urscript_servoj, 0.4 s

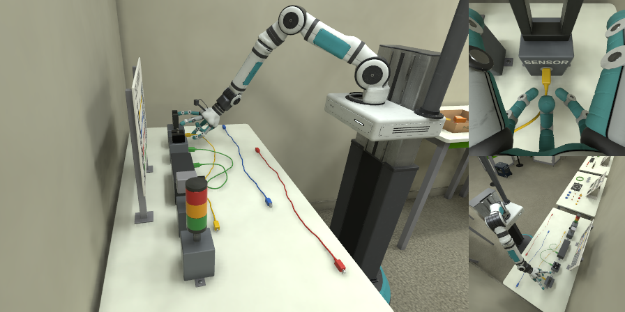R joints 35 57 92 110 26 6, 694 -319 51, 71 0 -71, -57 -59 -57, 94, tips 0 -119 127, 112 -36 129, 14 20 146, 12 -17 93, -23 -8 147. Torso joints 795. Base. Camera 838 958 597, -23 -86 -46, -97 24 5
servoj([0.6123, 0.9995, 1.6144, 1.9120, 0.4476, 0.1029])
rq_move(104)
set_thumb([0.000, -0.119, 0.127])
set_index([0.112, -0.036, 0.129])
set_middle([0.014, 0.020, 0.146])
set_ring([0.012, -0.017, 0.093])
set_little([-0.023, -0.008, 0.147])
set_torso([0.795])
set_base([0.000, 0.000, 0.0000])

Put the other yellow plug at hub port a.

servoj([0.6217, 0.8963, 1.7057, 1.9181, 0.4528, 0.0980])
set_thumb([0.000, -0.118, 0.127])
set_index([0.112, -0.036, 0.130])
set_ring([0.012, -0.017, 0.094])
set_base([0.000, 0.000, 0.0002])
